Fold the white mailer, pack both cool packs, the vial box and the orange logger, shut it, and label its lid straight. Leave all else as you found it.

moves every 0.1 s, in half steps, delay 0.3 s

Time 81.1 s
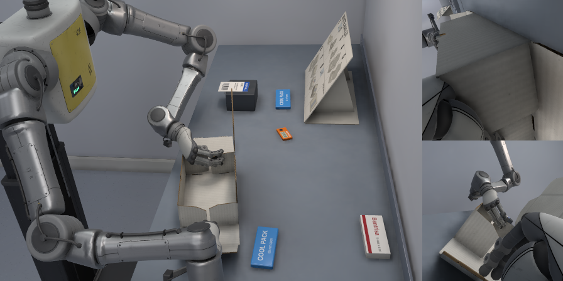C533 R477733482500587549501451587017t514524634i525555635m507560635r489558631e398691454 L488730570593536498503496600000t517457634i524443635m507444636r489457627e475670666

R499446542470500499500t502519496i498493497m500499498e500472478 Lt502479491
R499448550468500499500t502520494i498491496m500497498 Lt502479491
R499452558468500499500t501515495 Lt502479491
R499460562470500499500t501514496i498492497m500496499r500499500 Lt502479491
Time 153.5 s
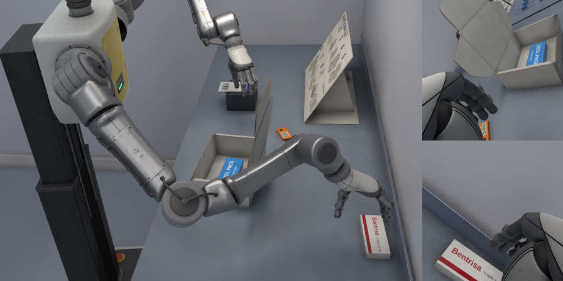C533 R580721493503600500599497489098t509494633i525608636m507608636r489609632e469688472 L511707642504600491460510591069t512492634i525406636m506406635r489406632e454604722

hold
hold
hold
hold
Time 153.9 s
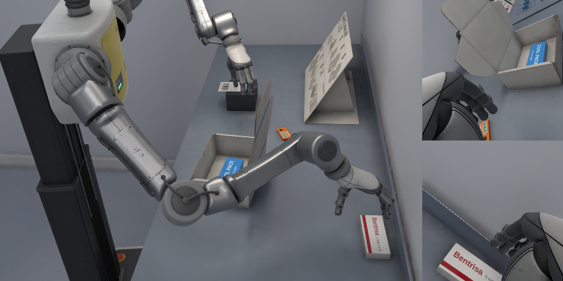C533 R580721493503600500599497489098t509494633i525608636m507608636r489609632e469688472 L510706642504600491460510591069t512492634i525406636m506406635r489406632e455604722

hold
hold
hold
R500502500t501504501i499497500m500497500r500497500
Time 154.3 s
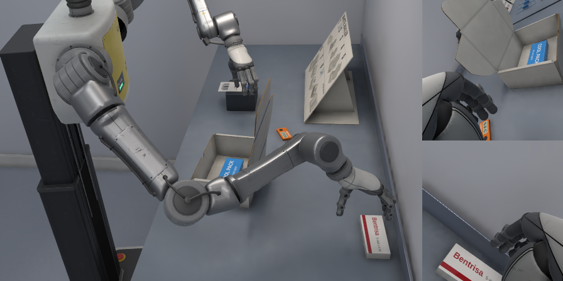C533 R580721493503600500599497489098t509494633i525608636m507608636r489609632e469688472 L510707642504600491460509591069t512492634i525406636m506406635r489406632e455604722

R500506500t501508501i499494500m500494500r500494500
R500512498t502510500i500491500m500491500r500491500
R502516498t502509500i500490500m500490500r500490500
R504516496t501508500i500490500m500490500r500490500
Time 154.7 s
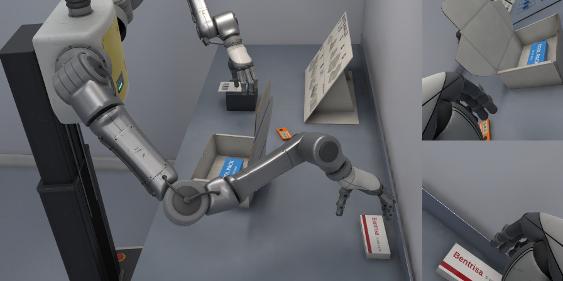C533 R580721493503600500599497489097t509494634i525607636m507608636r489608632e469688472 L510707642504600491460509591069t512492634i525406636m506406635r489406632e455604722

R506518496t501509500i500490500m500489500r500490500
R508518496t502510500i500490500m500489500r500489500
R510518496t502509500i500489500m500489500r500489500
R510516496500502498500t501509500i500489500m500490500r500489500
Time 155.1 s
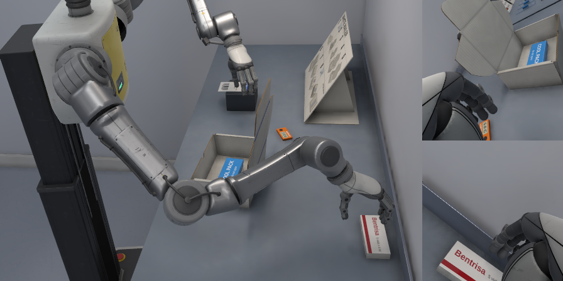C533 R581725493503600500599497489072t511506634i525595636m507595636r489596632e469689473 L510707642504600491460510591069t512492634i525406636m506406635r489406632e455604722

R510518494t502509500i500489500m500490500r500490500
R510518494t502510500i500490500m500489500r500490500
R510518494t502510500m500489500r500490500
R508520496t502510500i500493499m500494499r500494500
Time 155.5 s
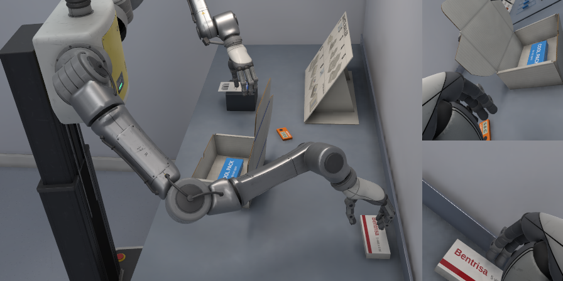C533 R583729492503600500599497488047t513518634i525581636m507581636r489581632e471689475 L510707642504600491460509591069t512492634i525406636m506406635r489406632e455604722

R506520496t500500499i500497499m500499499r500496500
R504516498t500506498i500493499m500497499
R500514498t500501500i500498500m500498500
R496508500t500502501
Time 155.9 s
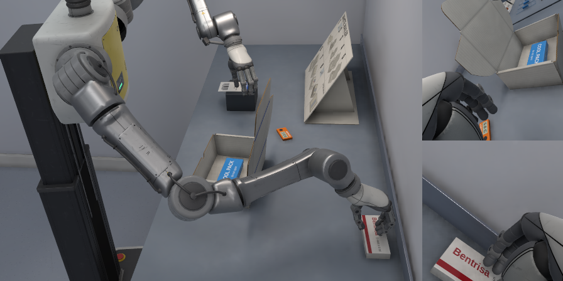C533 R586733491503600500599497488023t515530634i525570636m507569636r489569632e472689478 L510707642504600491460509591069t512492634i525406636m506406635r489406632e455604722

R490504500t500501501
R482506502500502500500t500503499i500497499m500498499
R472506501t500509497i499493498m499496499
R464504503t500505498i499495498
